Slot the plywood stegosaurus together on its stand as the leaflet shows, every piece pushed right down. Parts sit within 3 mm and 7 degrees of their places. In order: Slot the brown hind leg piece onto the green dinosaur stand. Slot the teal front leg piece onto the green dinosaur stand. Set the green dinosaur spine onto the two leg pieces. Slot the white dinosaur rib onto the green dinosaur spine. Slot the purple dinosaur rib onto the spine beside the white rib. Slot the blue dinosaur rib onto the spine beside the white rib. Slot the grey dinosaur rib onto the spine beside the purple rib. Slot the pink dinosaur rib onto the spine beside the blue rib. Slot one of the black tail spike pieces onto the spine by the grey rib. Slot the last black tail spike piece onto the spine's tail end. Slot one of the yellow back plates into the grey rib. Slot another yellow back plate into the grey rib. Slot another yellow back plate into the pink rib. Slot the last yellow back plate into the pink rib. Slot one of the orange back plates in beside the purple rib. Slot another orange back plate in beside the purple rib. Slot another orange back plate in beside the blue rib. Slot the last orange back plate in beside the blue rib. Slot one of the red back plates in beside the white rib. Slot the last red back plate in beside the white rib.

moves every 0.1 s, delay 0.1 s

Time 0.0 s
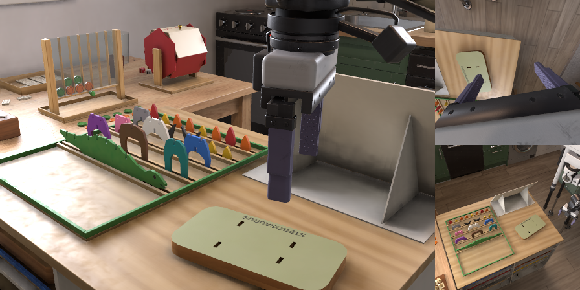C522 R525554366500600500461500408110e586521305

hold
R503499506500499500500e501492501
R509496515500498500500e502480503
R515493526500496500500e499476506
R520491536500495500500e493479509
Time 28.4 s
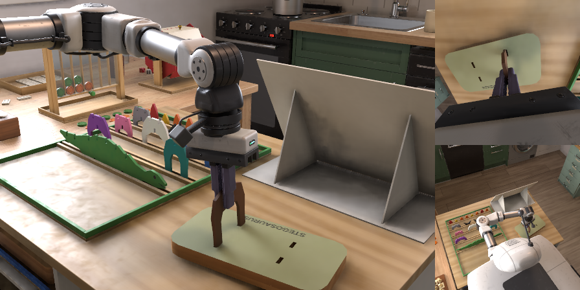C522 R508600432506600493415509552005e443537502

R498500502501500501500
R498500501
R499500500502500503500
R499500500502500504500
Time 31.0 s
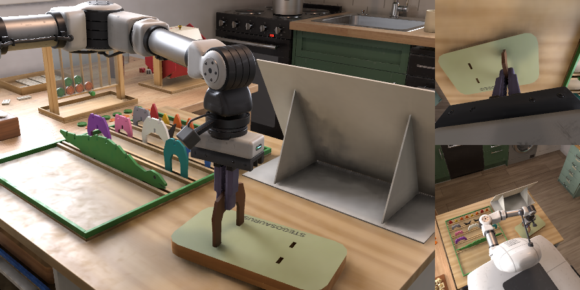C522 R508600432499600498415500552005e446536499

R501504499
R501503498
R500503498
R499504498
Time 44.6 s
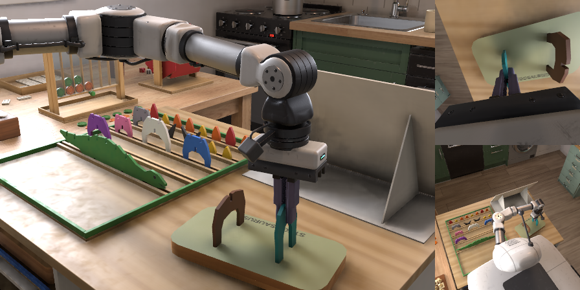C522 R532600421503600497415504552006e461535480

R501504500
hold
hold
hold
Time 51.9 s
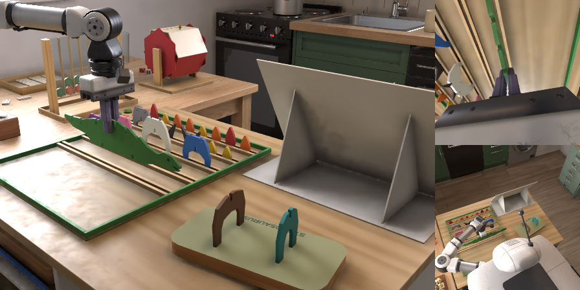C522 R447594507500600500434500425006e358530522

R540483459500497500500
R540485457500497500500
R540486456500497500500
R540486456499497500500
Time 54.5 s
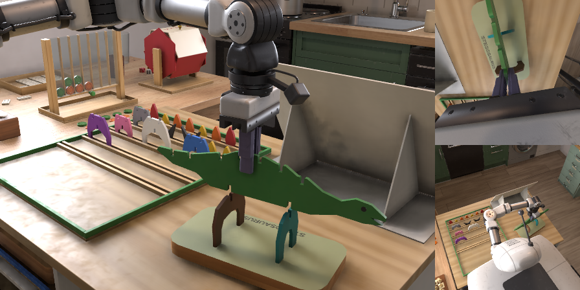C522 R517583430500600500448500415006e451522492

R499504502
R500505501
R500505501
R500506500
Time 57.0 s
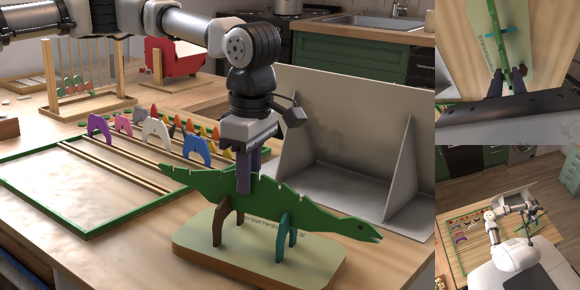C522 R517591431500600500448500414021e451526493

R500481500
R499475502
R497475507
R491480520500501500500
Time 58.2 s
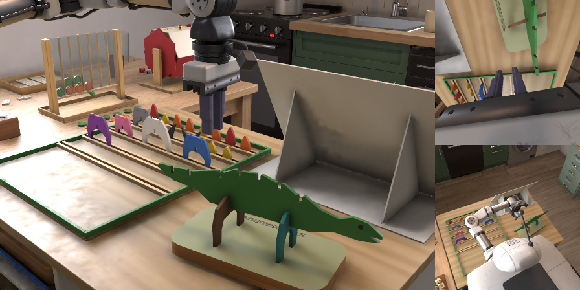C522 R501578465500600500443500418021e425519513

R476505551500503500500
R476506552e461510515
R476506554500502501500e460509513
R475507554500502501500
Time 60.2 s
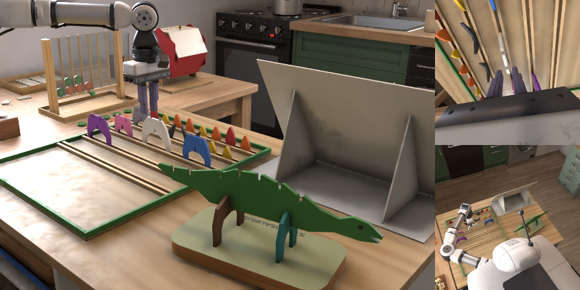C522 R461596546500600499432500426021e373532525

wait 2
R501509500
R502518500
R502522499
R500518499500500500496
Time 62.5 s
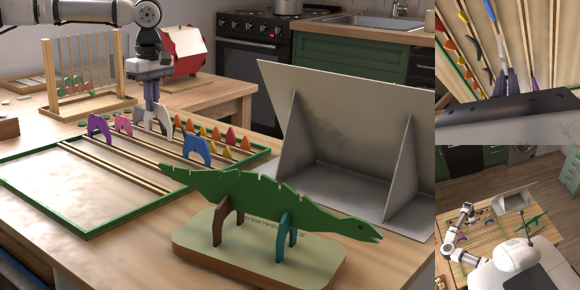C522 R465591540500600500428500430005e375531525

R522468459500514500500
R524472456500515500500
R525476455499516500500
R525478455499516500500
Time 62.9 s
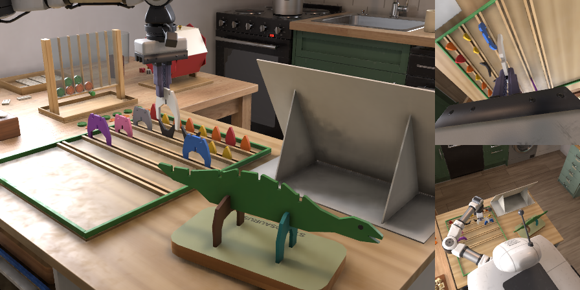C522 R474578524500600500416500446005e383524525

R525481455499516500500
R524481454500516500500
R524483454500516500500
R525484453500516500500
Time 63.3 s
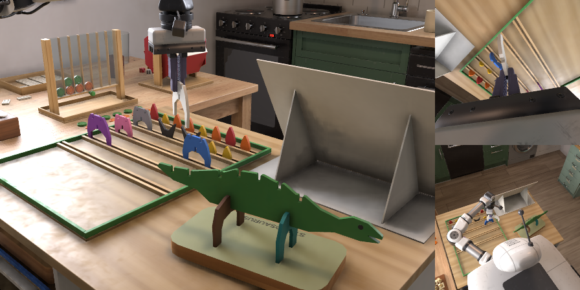C522 R484570505499600500406499467005e395519523

R526487452499517500500
R526489450499517500500
R526490451500517499500
R526491453500516499500
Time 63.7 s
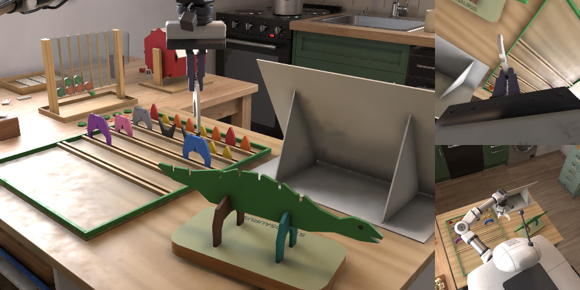C522 R495565485499600500400499490005e410516519

R526493453500517500500
R526495451500517500500
R527496451500517500500
R527497451499517499500
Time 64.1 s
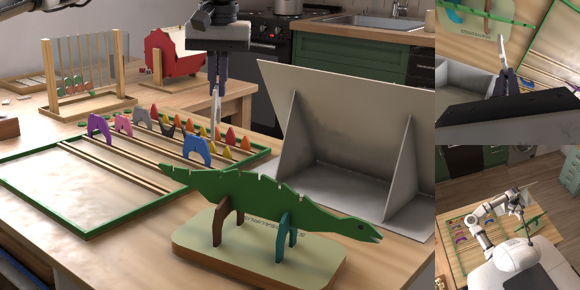C522 R506562465499600500401499514005e427514511

R527500451499517499500
R526503451500517499500
R525508452500517500500
R524513456500515500500
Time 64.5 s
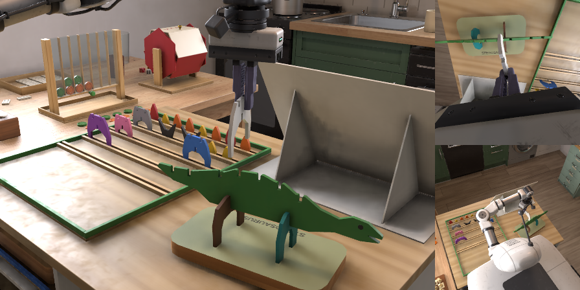C522 R517562445499600500408500538005e443514499

R518521466500512500500
R512526478500508499500
R506527490
R503523497
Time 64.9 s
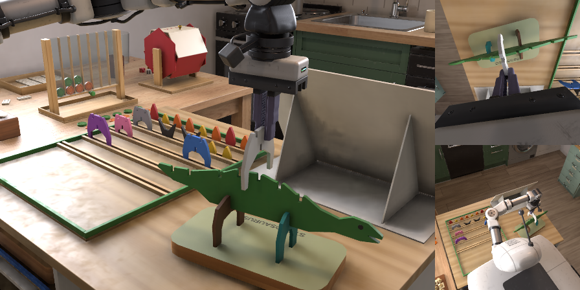C522 R524571433499600500414499552005e453519489

R500516500
R500509500
hold
R500502500
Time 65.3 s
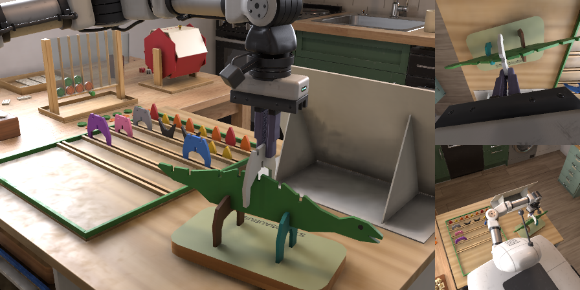C522 R524577432500600500414500552005e454522489

hold
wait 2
R499501500
R499503500500501500500
R499505500
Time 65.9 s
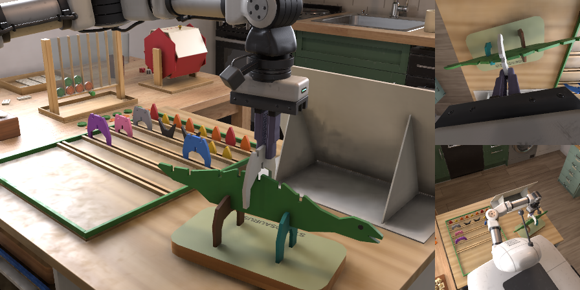C522 R524577432500600500414500552005e454522489

R500506499
R500506499
R500506499
R500505500
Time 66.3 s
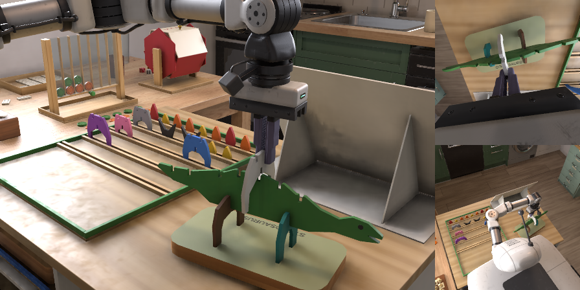C522 R524580432500600500415500552005e454523489

R500505501
R500505500
R500506500
R500506500
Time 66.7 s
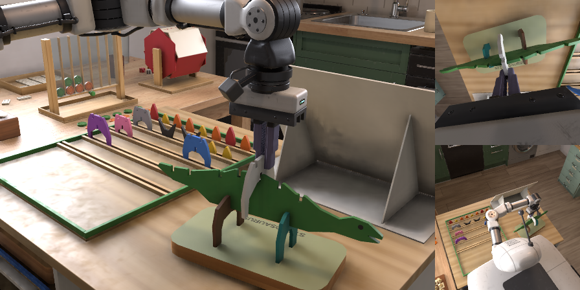C522 R524582432500600500415500552005e454525489

R500506500
R499505500
hold
R500501500
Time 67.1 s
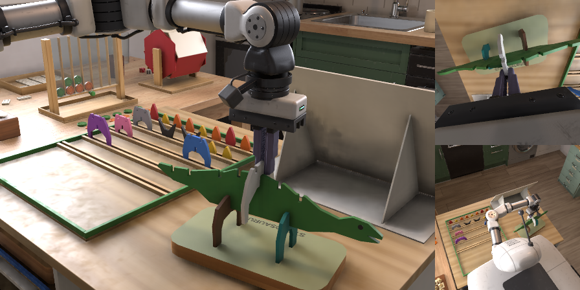C522 R524584432500600500415500552005e454526489

hold
hold
R500503500
R500505500500500500516
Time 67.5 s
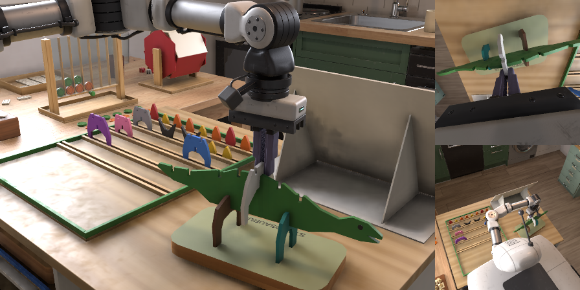C522 R524585432500600500415500552005e454526489

R500505500
hold
hold
R500498500
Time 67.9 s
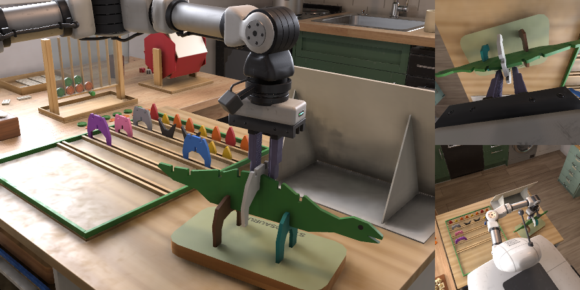C522 R524586432500600500415500552021e454527489

R500489500
R499480501
R495476506500498500500
R489478514500495500500
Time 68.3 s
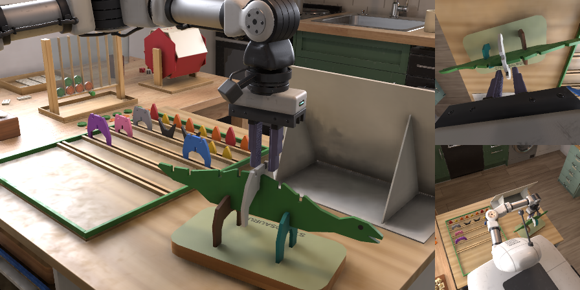C522 R524581433500600500415500552021e454525489

R479483526500491500500e479494524
R470488537500488501500
R465492544500487501500
R464495546500486500500
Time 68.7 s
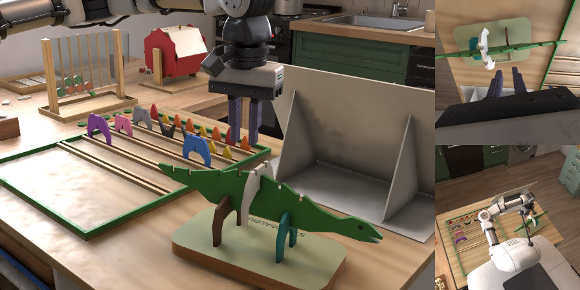C522 R514574444500600500408500540021e445521498

R464497546500485500500
R464499546500485500500
R464502545500485501500
R464503544500485501500
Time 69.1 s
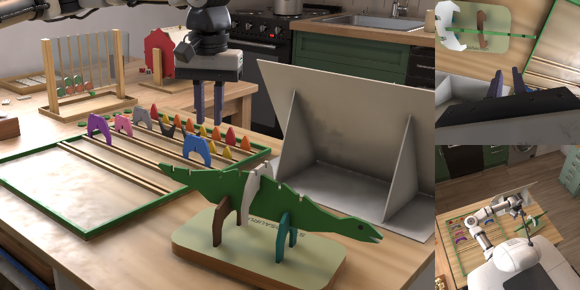C522 R499573463501600500402501521021e427520512

R463503544500485501500
R462503545500486501500
R462504546500486500500
R462505548500485500500
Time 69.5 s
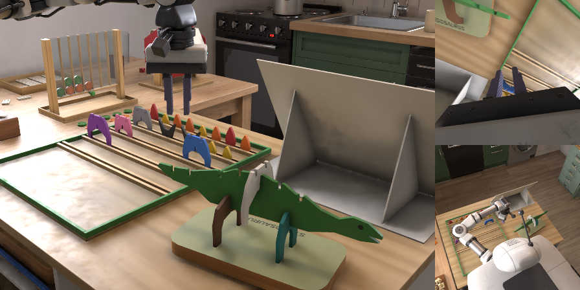C522 R483575481500600500400500500021e406520521

R462505548500485501500
R463506548500485501500e448507505
R464507547500486501500e451509502
R464508546500486500500
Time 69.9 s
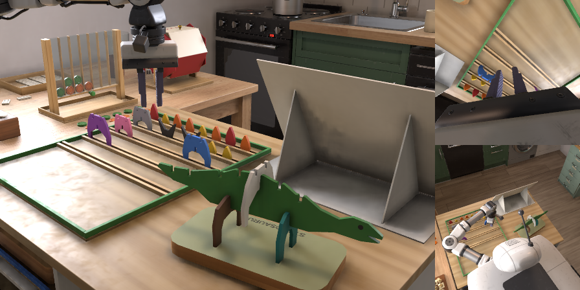C522 R468577501500600499402500478021e383522525

R464508546501486500500
R465507546501485500500
R465508545500485501500
R464510544500485501500
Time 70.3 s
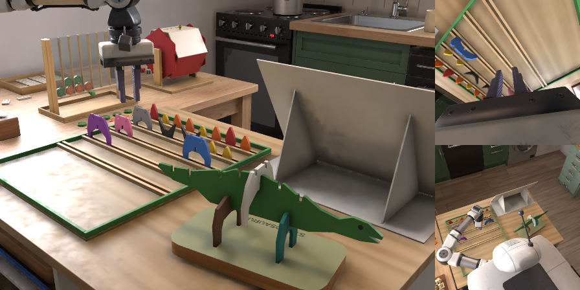C522 R453580520500600500409500459021e365525523

R464512544500486500500
R465512545500486500500
R465514545500486500500
R466516543501486501500
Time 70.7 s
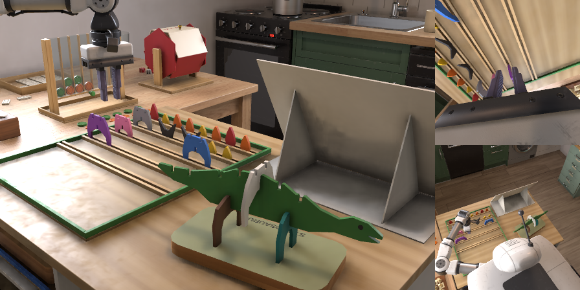C522 R438585538500600499419499441021e351527520

R468518538501487501500
R472519532501489500500
R480518523500493500500
R489516514500496500500
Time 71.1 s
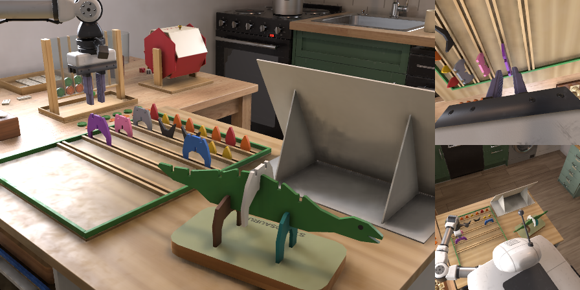C522 R425593552500600499430500428021e343531517

R496510507
R498506502
hold
hold
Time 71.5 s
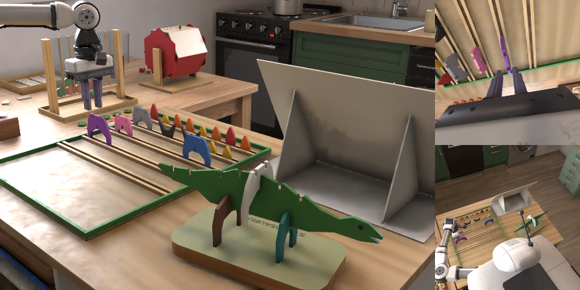C522 R423596555500600499432499427021e342533516

hold
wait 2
R500509501500499500500
R499518501
R499522501
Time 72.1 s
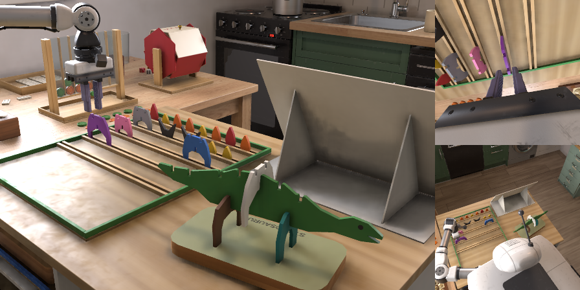C522 R423599555500600499433499426021e342533516

R500519501500500500496e501512500
R500512500e501511500
R500506500e500504500
R500502500501500500506e500502500
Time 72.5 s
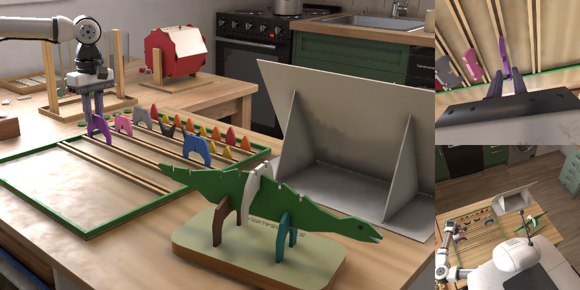C522 R423605555500600499433499426020e343538516

hold
R500499500500500500500
R499500500500500500483
R500500500
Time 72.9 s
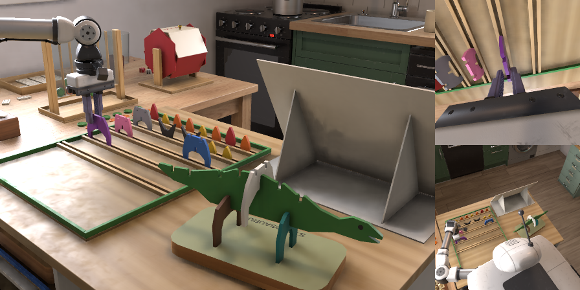C522 R423605555500600500433500426010e343538516

hold
hold
R500498500
R501490500
R503480498500501500500
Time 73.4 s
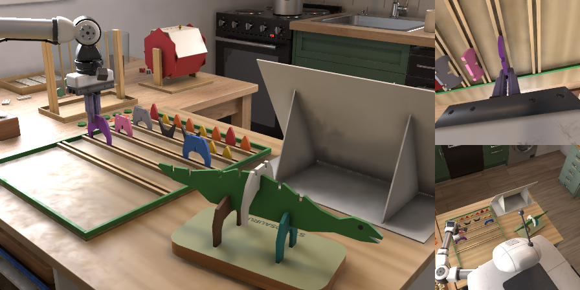C522 R423605555499600500433500426005e343538516

R509470490500504500500
R516465480500507500500
R523465470499510500500
R527468463499512500500
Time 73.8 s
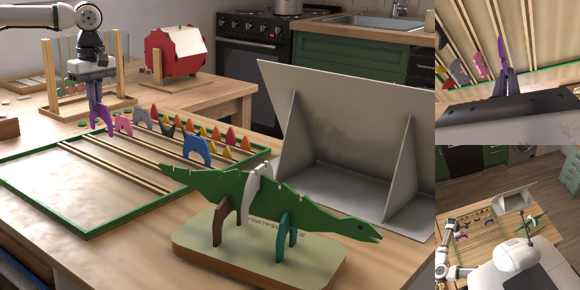C522 R427594551500600500429500430005e344533517

R530474459500513500500
R530477458500513500500
R531479457499514500500
R532478456499514500500
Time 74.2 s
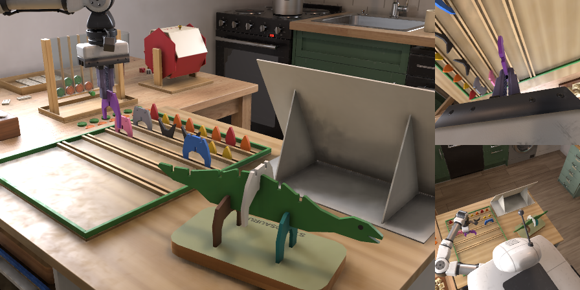C522 R439583535500600500418500443005e350526519

R534480457499514500500
R534483458500514500500
R535484458500514499500
R534485457500515499500
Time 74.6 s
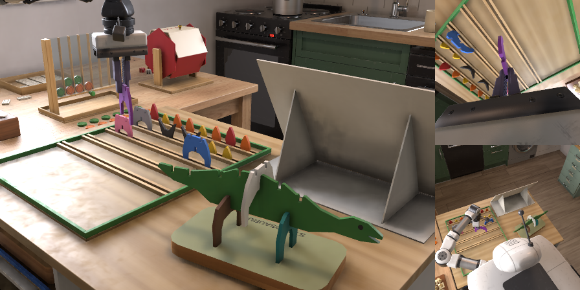C522 R452575518499600500408499461005e363521523

R535486458499515500500
R535487457499514500500
R535489456500514500500
R535490456500515500500
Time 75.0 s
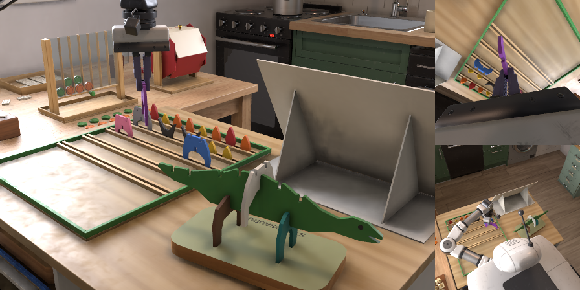C522 R467569500499600500402499481005e380517524

R534490456500515500500
R534491456499515499500
R534492456499515499500
R534494454500515500500e550500485
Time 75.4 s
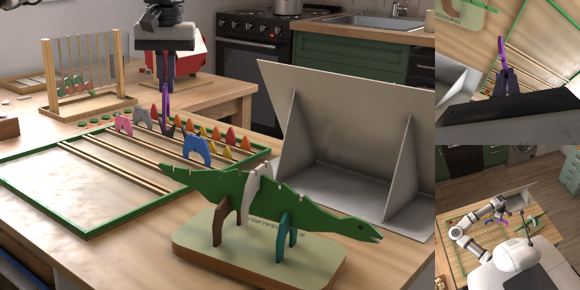C522 R481565482499600500400499502005e401514521

R535496454500515500500
R535498455500514499500
R536501456500514499500
R536505456500515499500
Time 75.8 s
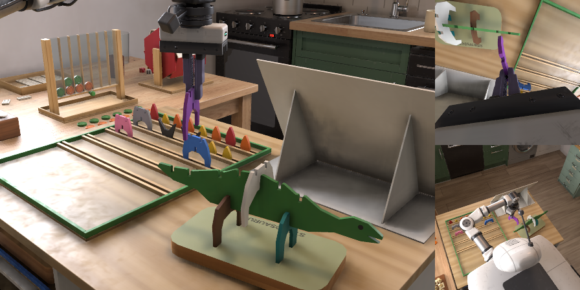C522 R496563464499600500403499523005e421514514

R535510457500515500500
R532513459500514500500
R527518465500512499500
R522523471500510499500
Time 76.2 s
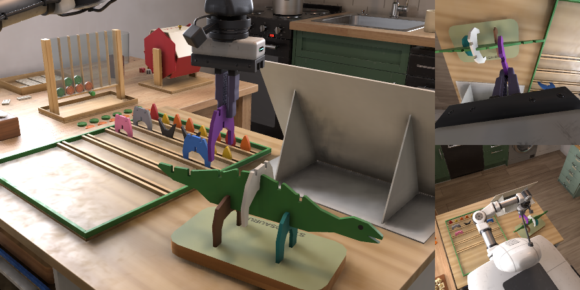C522 R510566446499600500410499543005e440516502

R514525482499506500500
R507521491499503500500
R502514497
R500508499
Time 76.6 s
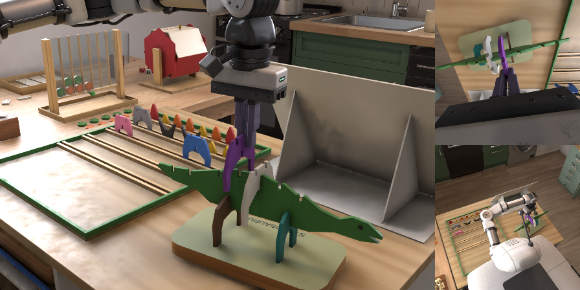C522 R517576438499600500414499552005e448521496

hold
R499501500
hold
hold
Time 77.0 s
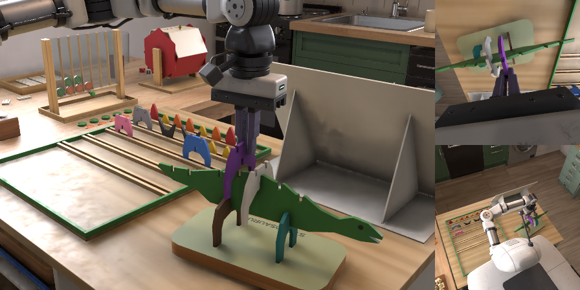C522 R517578437499600499415500552005e448522496

R500500500
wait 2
R500501499
R500504499
R500506499
R500506500
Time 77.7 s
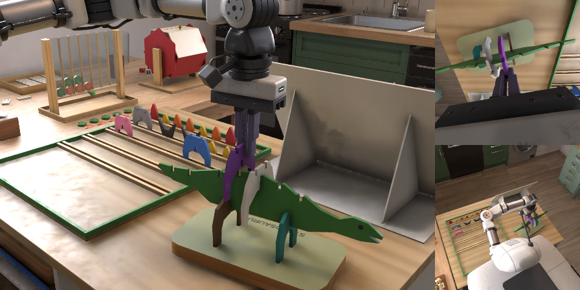C522 R516579437499600499415500552005e448522496

R500506500
R500506500
R500506499
R500505500
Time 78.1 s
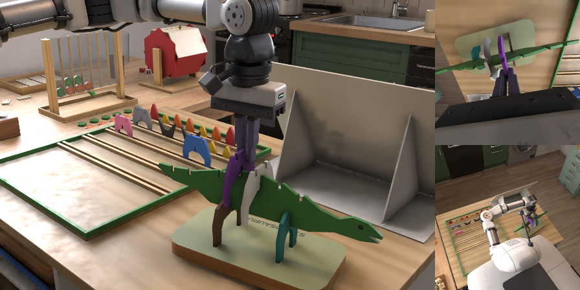C522 R516581437499600499415500552005e448523496

R500505500
R500505501
R500506500
R500506500
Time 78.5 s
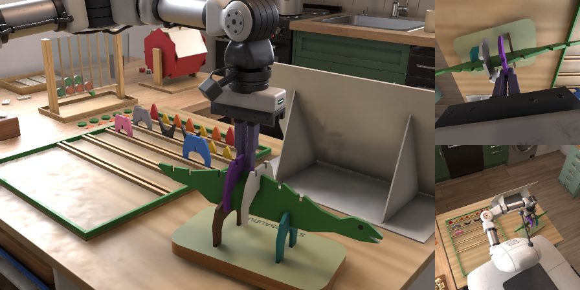C522 R516583437499600499415500552005e448524496

R500505500
R500502500
hold
hold
R500503500
